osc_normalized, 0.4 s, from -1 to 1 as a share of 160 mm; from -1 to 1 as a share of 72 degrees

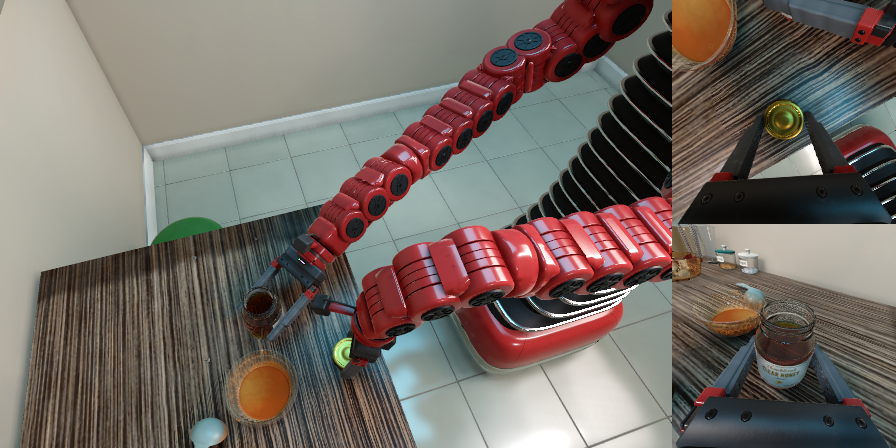R 884 130 785, 81 47 -35, 50 -87 0, 69. L 745 229 764, 19 -9 -98, -46 -89 0, 58. Camera 834 451 1488, -16 -56 -81, -96 29 -1

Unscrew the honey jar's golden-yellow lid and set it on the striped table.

[0.001, -0.001, 0.000, 0.000, 0.000, 0.000, -0.48, 0.000, 0.001, 0.006, 0.000, 0.000, 0.000, -0.22]
